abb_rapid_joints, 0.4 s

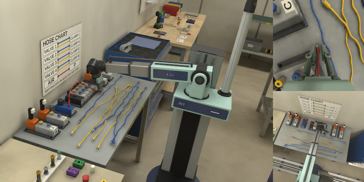R joints 88 82 116 143 -22 -91 -67, -16 -680 35, -38 14 -92, 34 94 0, 17. Torso joints 706. Base. Camera 1712 33 1020, -86 -22 -46, -30 94 12
MoveAbsJ [88.4,81.8,115.7,142.9,-21.8,-91.0,-67.4], vmax, fine, tool0;
g_MoveTo 17.0;
Set_torso [705.8];
Set_base [0.0,0.0,0.0];

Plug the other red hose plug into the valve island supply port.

MoveAbsJ [85.7,80.1,117.2,144.3,-28.9,-93.5,-64.4], vmax, fine, tool0;
Set_base [-0.2,0.0,0.0];
